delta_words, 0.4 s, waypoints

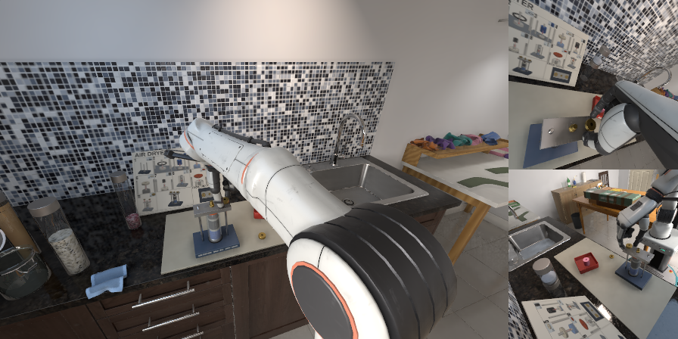R -104 424 603, 1 100 -1, 27 1 96, 20, tips 21 37 176, 22 96 178, 9 60 102, -14 57 93, -31 56 83. Camera 618, 0 46 89, 100 0 0

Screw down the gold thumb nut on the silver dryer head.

R right 1 up 1 tipaway 1 ccw 31 tipleft 1 open 1t500500500i500500500m500501503r500500500l501499502
